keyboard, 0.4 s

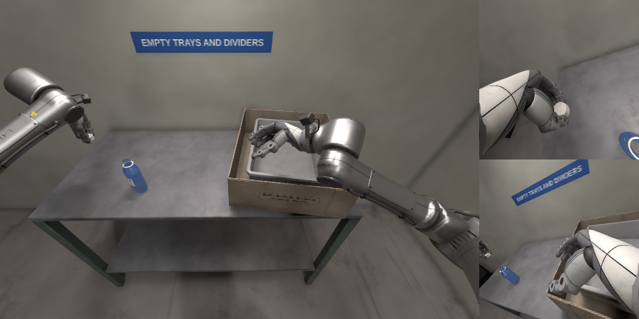R 45 340 450, -82 57 1, 2 0 100, 54, tips 13 16 134, 25 86 135, 6 85 135, -11 86 131. L -531 377 561, -1 100 1, 50 2 -87, 27, tips 15 -26 134, 26 -67 135, 7 -71 136, -11 -63 131. Camera 602, 0 66 75, 100 0 0

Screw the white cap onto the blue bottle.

L> d81 f2 s29 e1 x15
